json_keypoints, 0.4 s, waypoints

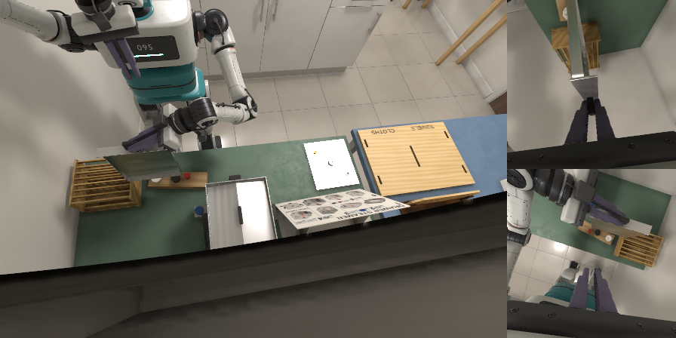R 302 -20 501, 8 4 -100, 15 -99 -3, 12. L 466 -59 379, 2 -87 -49, 100 -1 5, 14. Base. Camera 868 191 1056, -37 14 -92, 17 98 8
{"right": {"points": [292.6, -24.9, 620.2, 299.9, -3.8, 501.2, 304.7, -35.5, 500.2]}, "left": {"points": [464.0, 45.7, 438.1, 482.9, -58.8, 379.7, 449.2, -58.5, 377.9]}, "base": [0.0, 0.0, 0.000]}

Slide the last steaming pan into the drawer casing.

{"right": {"points": [292.1, -24.6, 620.3, 299.6, -3.8, 501.3, 304.4, -35.5, 500.4]}, "left": {"points": [361.5, 162.5, 372.8, 397.9, 57.6, 325.4, 373.8, 58.0, 313.5]}, "base": [0.1, 0.0, 0.000]}
